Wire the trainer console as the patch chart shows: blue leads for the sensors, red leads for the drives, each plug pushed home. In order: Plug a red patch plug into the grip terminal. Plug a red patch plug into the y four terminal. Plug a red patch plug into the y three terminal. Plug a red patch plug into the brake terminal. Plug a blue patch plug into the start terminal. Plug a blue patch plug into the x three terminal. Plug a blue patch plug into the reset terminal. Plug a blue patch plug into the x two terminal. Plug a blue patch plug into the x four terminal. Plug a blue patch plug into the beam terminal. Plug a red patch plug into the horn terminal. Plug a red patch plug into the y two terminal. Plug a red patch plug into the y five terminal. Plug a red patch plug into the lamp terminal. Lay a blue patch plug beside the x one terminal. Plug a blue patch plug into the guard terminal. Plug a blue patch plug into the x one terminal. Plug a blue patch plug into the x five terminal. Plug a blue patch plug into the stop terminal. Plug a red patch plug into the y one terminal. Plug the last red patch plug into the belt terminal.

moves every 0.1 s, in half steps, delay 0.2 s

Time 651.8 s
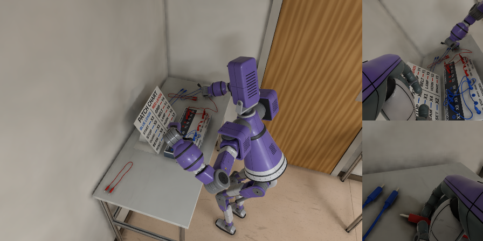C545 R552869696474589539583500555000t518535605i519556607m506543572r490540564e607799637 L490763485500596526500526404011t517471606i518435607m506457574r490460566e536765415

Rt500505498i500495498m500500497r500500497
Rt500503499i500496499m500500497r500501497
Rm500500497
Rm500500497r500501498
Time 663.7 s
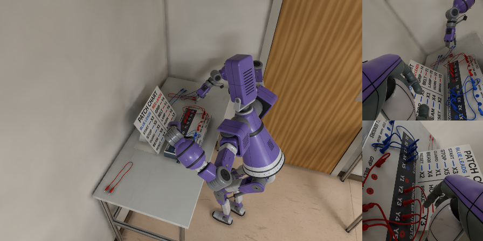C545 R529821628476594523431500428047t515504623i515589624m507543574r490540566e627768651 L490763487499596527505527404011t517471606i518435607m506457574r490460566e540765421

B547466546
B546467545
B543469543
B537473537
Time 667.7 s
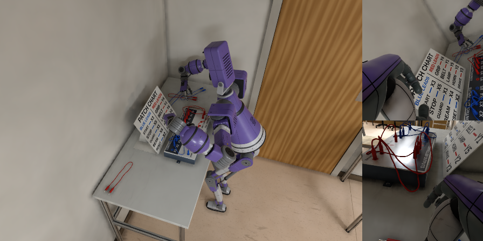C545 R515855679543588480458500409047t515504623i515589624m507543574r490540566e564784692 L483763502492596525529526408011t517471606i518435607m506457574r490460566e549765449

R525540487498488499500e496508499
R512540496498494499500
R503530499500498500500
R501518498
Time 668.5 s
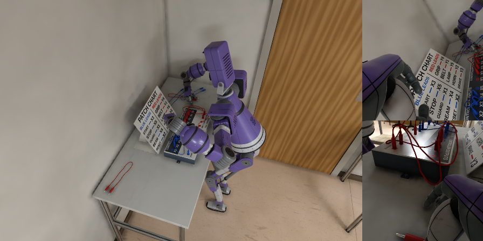C545 R523865675545588485469500405047t515504623i515589624m507543574r490540566e566787693 L483763502492596525529526408011t517471606i518435607m506457574r490460566e549765449

R509500524
R508498526
R506498525t500501499i500497496
R504502514t500505493i500491487
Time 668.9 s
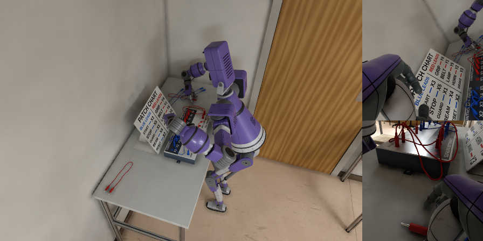C545 R524864680545588485469500405047t515505623i515589624m507543574r490540566e567787693 L483763502492596525529526408011t517471606i518435607m506457574r490460566e549765449

R502504501t500511484i501488485
R498508493t500511485i501490489
R498510493t501510490i502490495
R499512496t501509497i501491499
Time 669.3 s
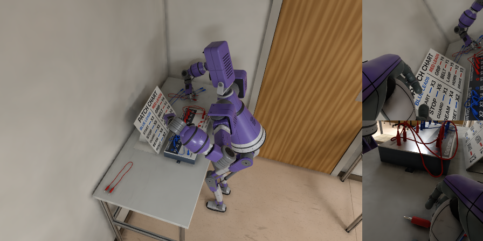C545 R525865682545588485469500405032t516513612i516578610m507543574r490540566e567788693 L483763502492596525529526408011t517471606i518435607m506457574r490460566e549765449

R501512498t502511499i501495500
R500512500i500495500
R500510500t499497499i500498499
Rt499501498i501492497m500500497r500500498
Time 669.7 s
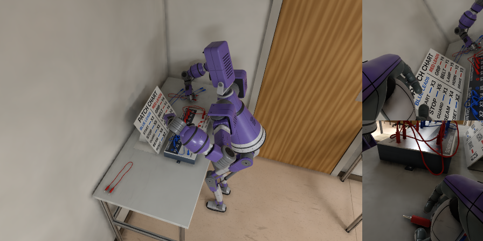C545 R525867681545588485469500405015t517525606i517568608m507543574r490540566e566789692 L483763502492596525529526408011t517471606i518435607m506457574r490460566e549765449

Rt500499500i500499500m499500500r500500501
Rt501502501i500500501m500500501r500500501
Rt501502501
Rt500505498i501495498m500500499r500500498
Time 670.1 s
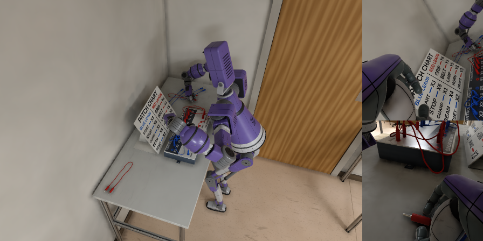C545 R525868681545588485469500405012t517526606i518564607m506543573r490540566e565789692 L483763502492596525529526408011t517471606i518435607m506457574r490460566e549765449

Rt500502500i500500501m500501500r500499500
Ri500501501r500499500
R500502500t500500501i500500501m500500501r500500501
Rt500504501i500495500
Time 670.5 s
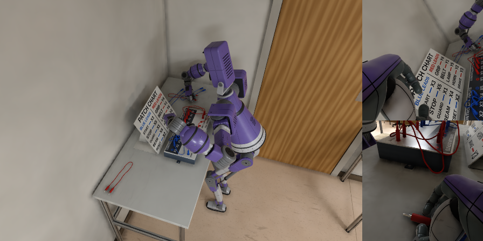C545 R525868681545588485469500405009t517529605i518563607m506544574r490540566e565789692 L483763502492596525529526408011t517471606i518435607m506457574r490460566e549765449

R500502500
Rt500504500i500495500
Rt500503500i501495500
Ri501495500
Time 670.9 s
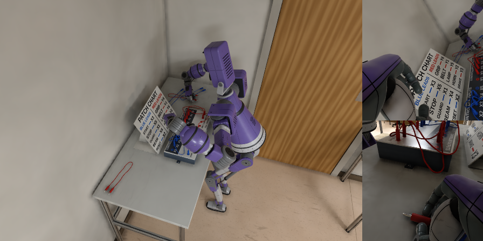C545 R525868682545588485469500405004t517533607i518560608m506543574r490540566e565789692 L483763502492596525529526408011t517471606i518435607m506457574r490460566e549765449

Ri500499500
Rt500501498i500498498m500500499r500500499
Rt501504496i501495496m500500497r500500497
Rt501507495i501492495
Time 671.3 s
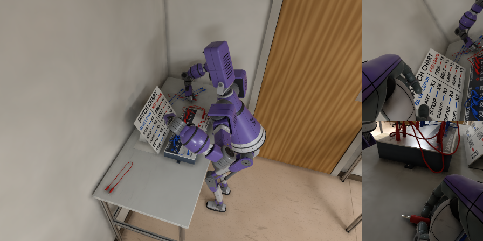C545 R525868682545588485469500405001t517534607i519557609m506543574r490540566e565790692 L483763502492596525529526408011t517471606i518435607m506457574r490460566e549765449

Rm500500497r500500497
Rt500507498i501492497m500500497r500500497
Rt500504499i501495498m500500497
Rt500502499i501496498m500500497r500500497
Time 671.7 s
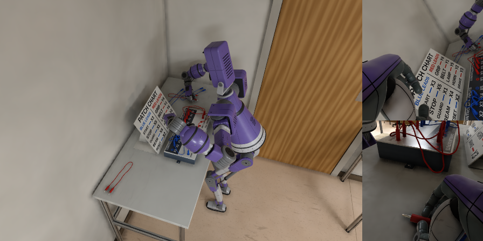C545 R525869682545588485469500405000t518535605i519556607m506543571r490540563e565790692 L483763502492596525529526408011t517471606i518435607m506457574r490460566e549765449

Rt500503499m500500497r500501497
Rm500500497
Rm500500497r500501498
hold
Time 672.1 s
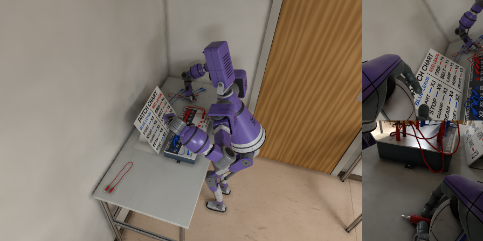C545 R525869682545588485469500405000t518534606i519556608m507544567r490541559e565790692 L483763502492596525529526408011t517471606i518435607m506457574r490460566e549765449

R500496500
R500488500
R500472500
R498456499
R499436497499498502500e520466509
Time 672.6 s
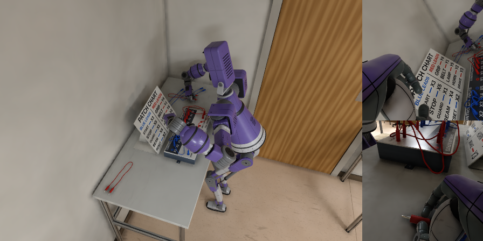C545 R525868682545588485469500405000t518534606i519556608m507544565r490541557e566789692 L483763502492596525529526408011t517471606i518435607m506457574r490460566e549765449

R496418492497496508500e530458510
R494400479494494519500e549458512
R492392461490490530500t500504498m500501500r500501500e562464510
R487392445485486545500i501495498
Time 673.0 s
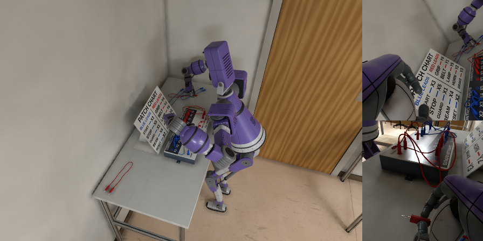C545 R524855681543589485470499405000t518534606i519556608m507544564r490541557e570783694 L483763502492596525529526408011t517471606i518435607m506457574r490460566e549765449

R482404435483484556500t501505497i501495497m500501499r500501499
R479432430485484563500t501506497i501494496
R479462425486484567500t501507497i501493496
R482488428490486568500i501492496m500500499
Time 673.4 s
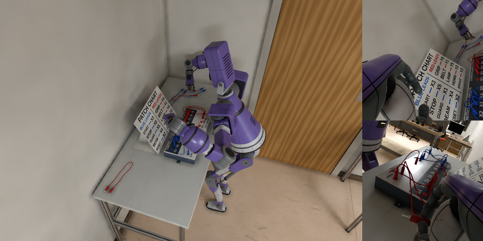C545 R521835671517597480481484403001t518534606i519556608m507544564r490542557e584777696 L483763502492596525529526408011t517471606i518435607m506457574r490460566e549765449

R483500427493488571500t500508496
R485504427497492573500t501509496i502491495
R487506426498494573500t500509496r500501499
R492510430505496571500
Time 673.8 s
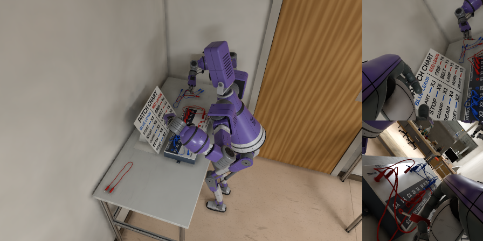C545 R515829655473593474502473404001t518534606i519555608m507545563r490543556e595778695 L483763502492596525529526408011t517471606i518435607m506457574r490460566e549765449

R496512431509500573500
R503500434514502572500
R512488434519504570500
R515498450518504553500
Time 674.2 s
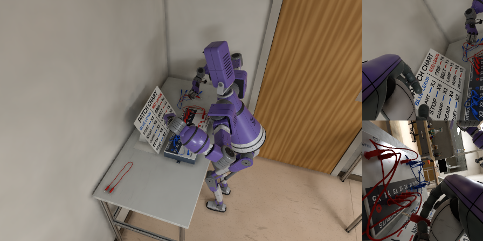C545 R511830641432569475518482403000t518535606i520555608m507545563r490544555e605779693 L483763502492596525529526408011t517471606i518435607m506457574r490460566e549765449

R510522472511502531500
R503532491504500512500t501508496i500492495e496514501 Le498500499
R499528497t501505498i500494497e496516499
R498522499t501504499i500496498e498516499
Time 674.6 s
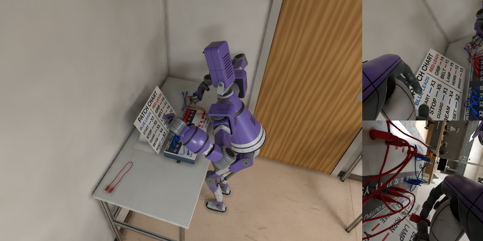C545 R513829631411542482519499402000t518535606i520555608m507545563r490544555e611779691 L484763502492596525529526408011t517471606i518435607m506457574r490460566e549765449

R500516500500500500500m500500501r500499501e499512497
R500508500t500504498e503506497
hold
hold
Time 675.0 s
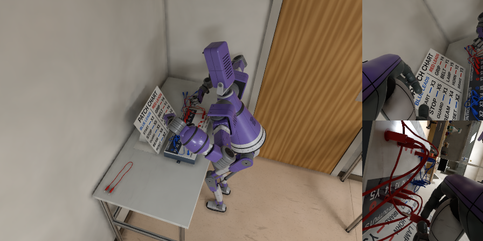C545 R513834630410541482519500402001t518534607i519555608m507545563r490543556e611782691 L483763502492596525529526408011t517471606i518435607m506457574r490460566e548766450

hold
R500500500
hold
hold
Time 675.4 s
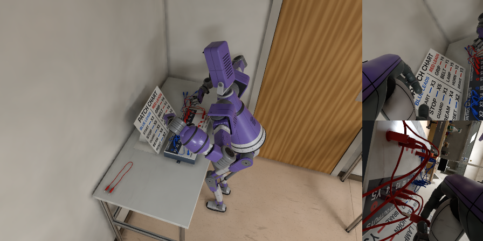C545 R513834630410541483519500402001t518534607i519555608m507545564r490543556e611783691 L483763502492596525529526408011t517471606i518435607m506457574r490460566e549765449

hold
hold
hold
hold
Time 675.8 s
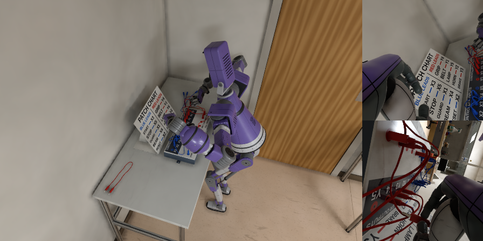C545 R513834630410541482519500402001t518534607i519555608m507545564r490543556e611783691 L483763502492596525529526408011t517471606i518435607m506457574r490460566e549765449

hold
hold
hold
hold
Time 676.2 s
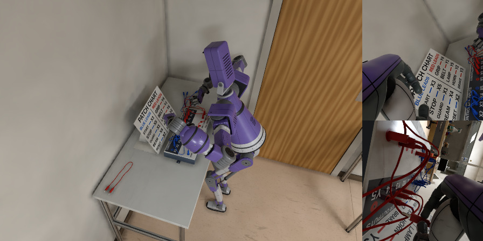C545 R513834630410541482519500402001t518534607i519555608m507545564r490543556e611783691 L483763502492596525529526408011t517471606i518435607m506457574r490460566e549765449

hold
R501500504 B499501501
R502500511500502500500 B498503504
R506500519500504500500 B497505508
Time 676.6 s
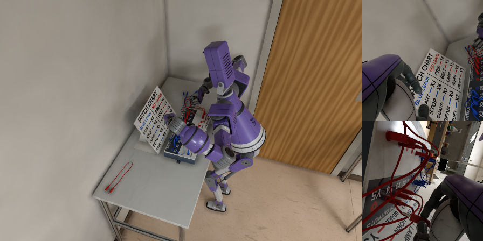C545 R513834630410541482519500402001t518534607i519555608m507545564r490543556e611783691 L483763502492596525529526408011t517471606i518435607m506457574r490460566e549765449

R509498524500504500500 B496506511
R509498530500506500500 B495508514
R511500535500506500500 B495510516
R513502542500508500500 B494511519
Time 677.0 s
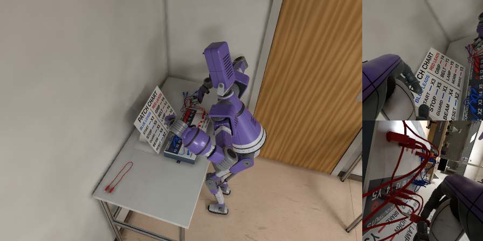C545 R513834631410541483519500402001t518534607i519555608m507545564r490543556e613784688 L485763498492596525531526409011t517471606i518435607m506457574r490460566e551765447

R514500545502508501500 B493512520
R514500551500510500500 B492513522
R517500554500510500500 B491514523
R517500554500510500500 B491514524
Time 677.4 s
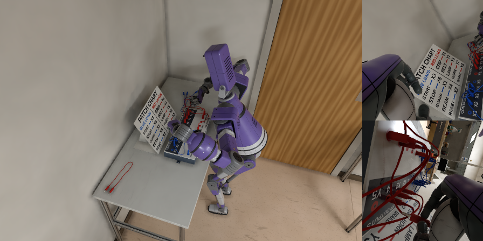C545 R513834631410541483519500402001t518534607i519555608m507545564r490543556e616785682 L489763488490596525536526410011t517471606i518435607m506457574r490460566e558765441

R517500554500510500500 B491514525
R516500554500510500500 B491514525
R514500553500510500500 B491514523
R514500551500508500500 B492514522
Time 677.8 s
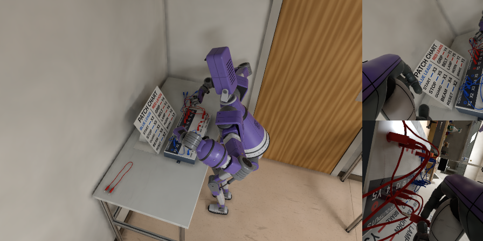C545 R513834631410541483519500402001t518534607i519555608m507545564r490543556e618787673 L497763475489596524542527413011t517471606i518435607m506457574r490460566e569765433

R514500547500508500500 B493512520
R511500542500508500500 B493511519
R510500539500508500500 B494510517
R511500531 B495508514
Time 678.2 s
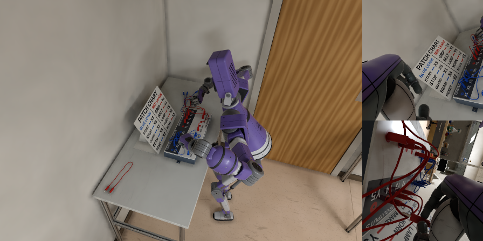C545 R513834630410541482519500402001t518534607i519555608m507545564r490543556e619788665 L504763463487596523547527416011t517471606i518435607m506457574r490460566e579765426

R507502523500504500500 B496506511
R504502518 B497505508
R502500513500502500500 B498503505
hold
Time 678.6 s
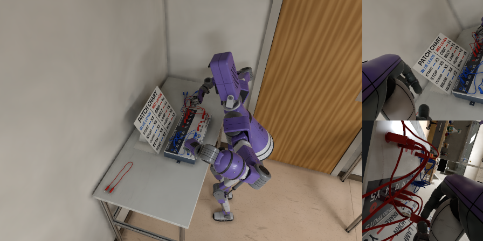C545 R513834630410540482519500402001t518534607i519555608m507545564r490543556e619789661 L510763456486596523550527418011t517471606i518435607m506457574r490460566e585765421

hold
hold
hold
hold
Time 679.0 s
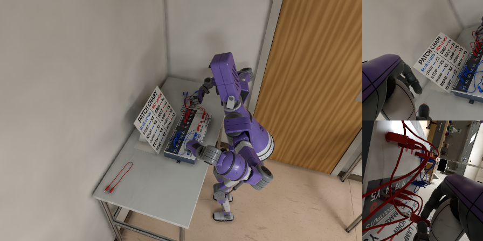C545 R513834630410540482519500402001t518534607i519555608m507545564r490543556e619789660 L511763455486596522551527418011t517471606i518435607m506457574r490460566e587765421

R497510501
R495522503e491516501
R494534504e494528498
R494540504e493536496
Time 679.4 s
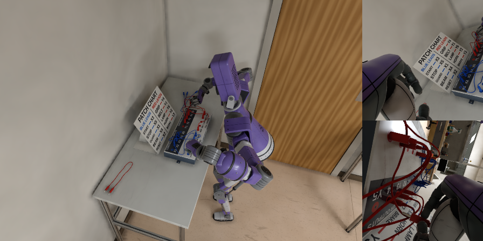C545 R513835631410540482520500402001t518534607i519555608m507545564r490543556e619789660 L511763455486596522551526418011t517471606i518435607m506457574r490460566e587765421

R497538501i501495497m500500501r500500501e496532494
R500530500e496526494
hold
R500506500
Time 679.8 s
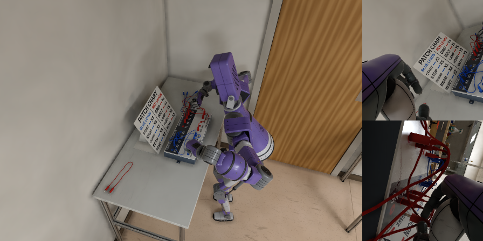C545 R512842631410540482520500402001t518534607i519555608m507545564r490543557e617796659 L511763455486596522551526418011t517471606i518435607m506457574r490460566e587765421

hold
hold
hold
R500504500
R500508500e504512495
